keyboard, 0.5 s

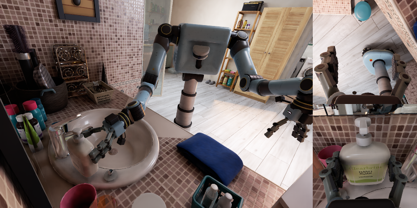R -200 353 327, -61 19 -77, -79 0 62, 89. L 544 353 450, 0 100 1, -100 0 0, 104. Camera 458, 4 47 88, 100 -9 0

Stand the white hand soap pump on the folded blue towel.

R> d62 r45 w10 q13 x17
